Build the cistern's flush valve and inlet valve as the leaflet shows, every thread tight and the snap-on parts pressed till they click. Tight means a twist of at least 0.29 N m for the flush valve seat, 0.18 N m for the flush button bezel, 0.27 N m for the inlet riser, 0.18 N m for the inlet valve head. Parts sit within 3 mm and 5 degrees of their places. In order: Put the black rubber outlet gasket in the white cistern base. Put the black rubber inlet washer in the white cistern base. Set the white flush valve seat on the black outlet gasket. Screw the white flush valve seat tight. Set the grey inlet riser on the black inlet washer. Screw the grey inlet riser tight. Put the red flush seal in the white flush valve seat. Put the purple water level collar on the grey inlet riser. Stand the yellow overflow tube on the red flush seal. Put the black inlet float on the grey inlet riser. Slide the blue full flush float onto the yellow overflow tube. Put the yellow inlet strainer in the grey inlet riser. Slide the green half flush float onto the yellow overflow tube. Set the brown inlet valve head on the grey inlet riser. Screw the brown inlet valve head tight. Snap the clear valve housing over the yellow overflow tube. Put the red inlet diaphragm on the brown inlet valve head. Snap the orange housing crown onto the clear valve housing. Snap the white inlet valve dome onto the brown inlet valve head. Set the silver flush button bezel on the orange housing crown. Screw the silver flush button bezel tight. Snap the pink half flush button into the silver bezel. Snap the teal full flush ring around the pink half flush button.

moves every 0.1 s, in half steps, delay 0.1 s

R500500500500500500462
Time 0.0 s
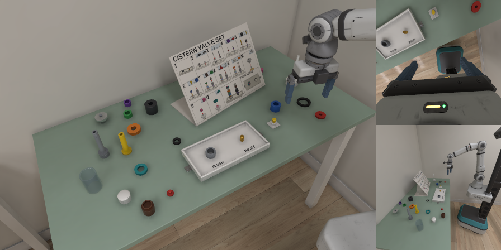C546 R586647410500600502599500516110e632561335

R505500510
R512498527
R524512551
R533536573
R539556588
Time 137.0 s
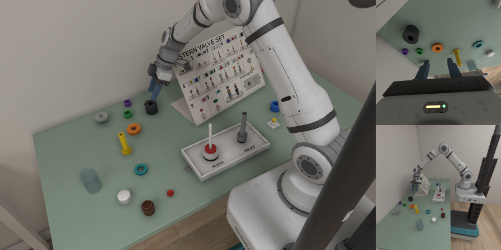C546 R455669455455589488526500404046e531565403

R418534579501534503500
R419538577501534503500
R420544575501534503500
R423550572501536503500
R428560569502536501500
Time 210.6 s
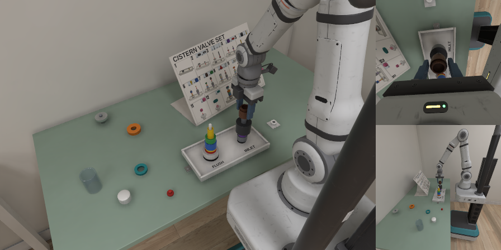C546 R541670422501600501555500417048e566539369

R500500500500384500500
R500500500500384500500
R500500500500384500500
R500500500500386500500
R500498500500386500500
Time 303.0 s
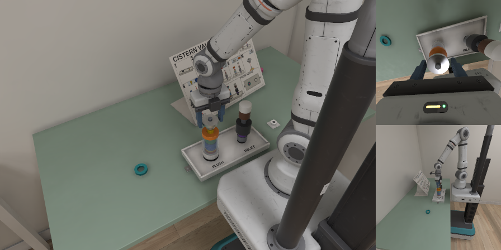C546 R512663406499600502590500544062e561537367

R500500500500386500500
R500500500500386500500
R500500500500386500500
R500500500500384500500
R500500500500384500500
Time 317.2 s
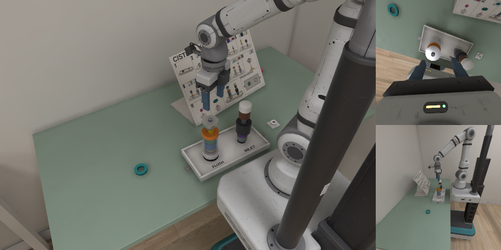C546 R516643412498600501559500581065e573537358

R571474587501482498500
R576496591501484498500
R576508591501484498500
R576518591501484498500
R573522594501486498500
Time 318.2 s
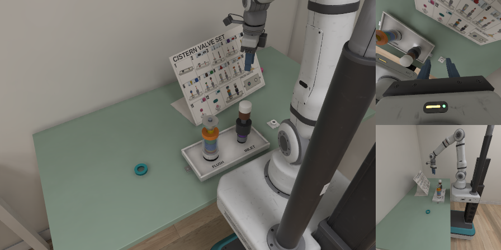C546 R551644458498600500536500593039e565538377

R559528605501486498500
R555528603501486498500
R551528604501486498500
R548526607503486499500
R547524611502486501500
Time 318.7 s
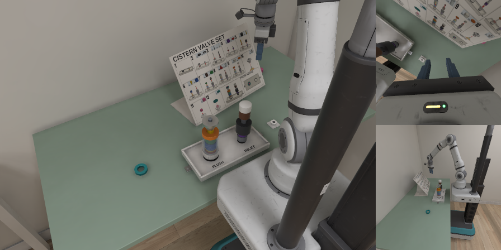C546 R565650484498600500525500597039e567544401

R543524610502486501500
R539526609501486498500
R537530610501486498500
R534536611502486501500
R533548607502486501500
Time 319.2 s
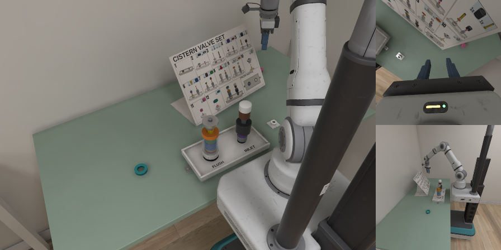C546 R575656512498600500512500599039e570558424

R530560598503484499500
R527574588503484499500
R523586579502484501500
R519598565500484500500
R517608552500482500500
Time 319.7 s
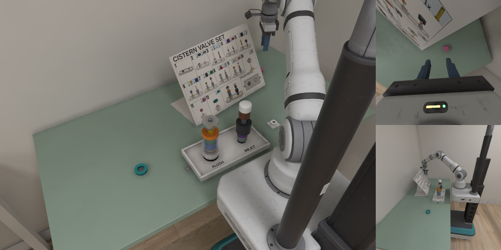C546 R582673535498600500499500600039e574581445

R511614539503484499500
R509614526502486501500
R502594513502488501500
R501566504502492501500
R499532502
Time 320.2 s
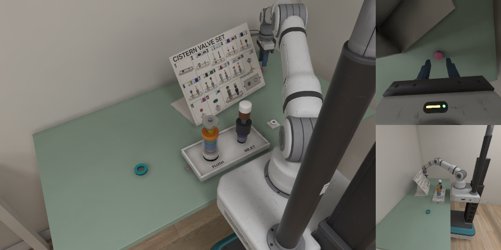C546 R584699543498600500486500599039e576604456

R500512500
hold
hold
R498518499
R496534499
R496536499
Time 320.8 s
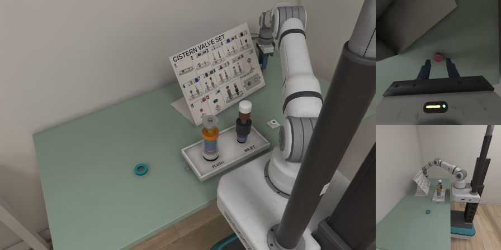C546 R584702543498600500485499599039e576606457

R498524499
R498510499
R500504500
R500500500
R500500500500500500461
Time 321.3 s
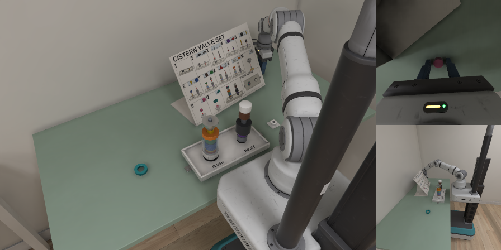C546 R583708543498600500485499599039e576610458

hold
hold
hold
hold
hold
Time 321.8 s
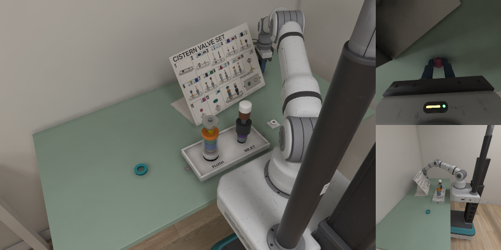C546 R583708543498600500485499599024e576610458

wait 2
R501476498
R501448498
R500410500500502500500
R499392497498504499500
R495382490500506500500
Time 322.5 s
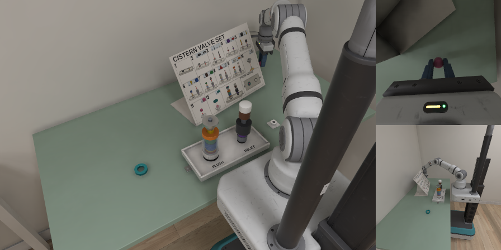C546 R583696543498600500486499599024e576604456

R491388474500506500500
R485400449500508500500
R478416424498508499500
R473434406498506499500
R470446396498506499500
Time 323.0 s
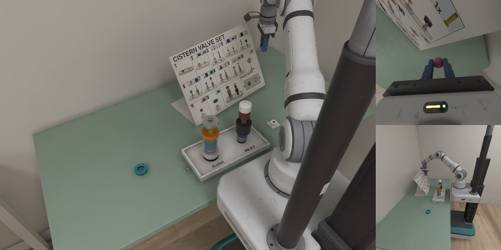C546 R579670531499600501493499600024e574581445

R469458392498506499500
R466466389500506500500
R467472387499506502500
R465474386497506501500
R462476389497506501500
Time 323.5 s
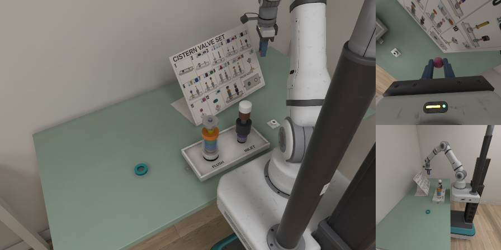C546 R571661503498600501498499600024e570558423

R457476390498506499500
R455476391498506499500
R452474393498506499500
R450474394499506502500
R447474395499506502500
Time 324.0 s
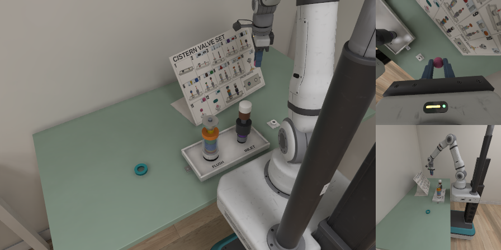C546 R560655475499600501503499600024e566544400

R442476398
R437476400498504499500
R434476404498506499500
R432474403497506501500
R430476404497506501500
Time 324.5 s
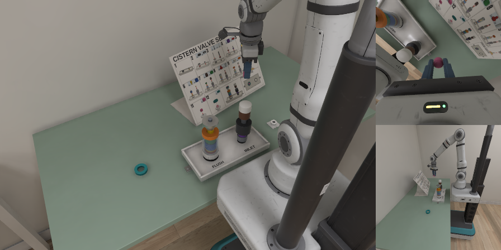C546 R545648449499600501508499600024e565538376

R426478408499506502500
R424482409499506502500
R424484409497506501500
R423490406497506501500
R422502408497506501500
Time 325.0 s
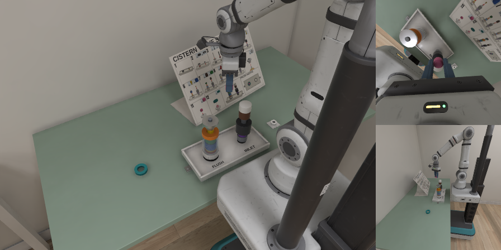C546 R527644425499600501514499599024e570536359

R428524414499508502500
R437544428499508502500
R456554453497506501500
R478552478
R493534496
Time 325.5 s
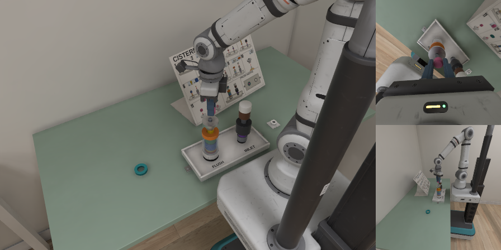C546 R513652407499600501519499598024e570536360

hold
hold
hold
hold
hold
R498500499
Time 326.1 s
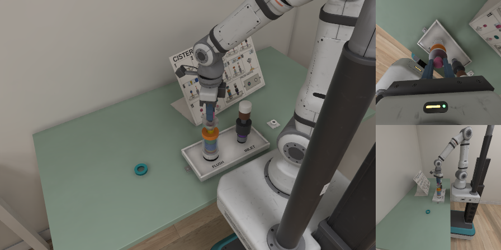C546 R512655407498600500519500598024e567536363

hold
hold
R499500502
hold
hold
hold
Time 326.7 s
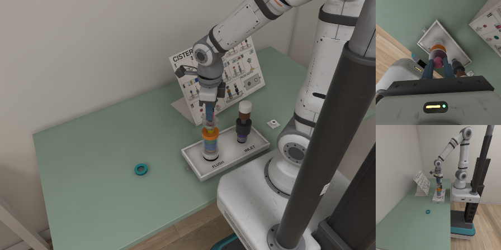C546 R512655407498600500519500598024e567536363

R498502499
R498504499
R498508499
R500510500
R500510500
R500510500
